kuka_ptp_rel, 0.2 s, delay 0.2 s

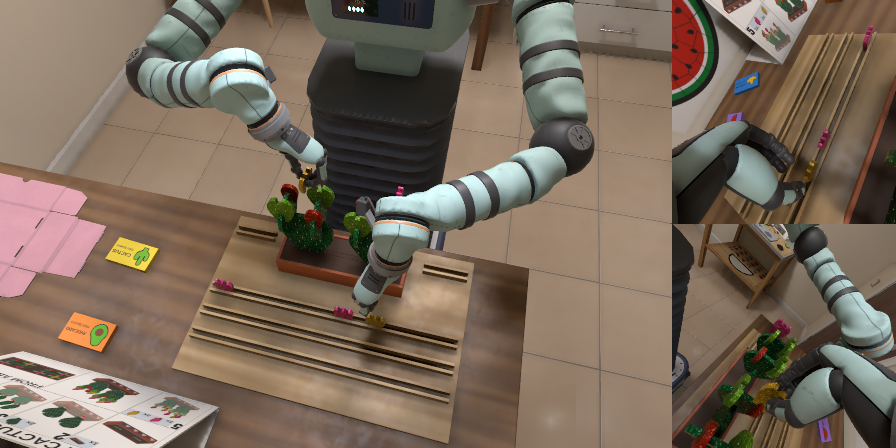R joints 60 38 -39 109 114 -106 22, 412 -48 292, -3 -12 -99, 12 98 -13, 6, tips 13 30 104, 18 48 105, 4 48 105. L joints 59 32 -52 80 88 -96 59, 517 94 152, -38 7 -92, -85 36 38, 21, tips 13 -22 104, 18 -56 105, 3 -56 105. Torso joints 321. Base. Camera 899 179 934, -53 -20 -83, -27 96 -6

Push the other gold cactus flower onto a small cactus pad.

R: PTP_REL {A1 -1.54, A2 -0.61, A3 -0.23, A4 0.56, A5 -1.23, A6 0.54, A7 -1.80}
R: GRIP(3.1)
L: PTP_REL {A1 -0.49, A2 -2.99, A3 -1.35, A4 -5.95, A5 -2.42, A6 1.29, A7 4.16}
L: GRIP(21.0)
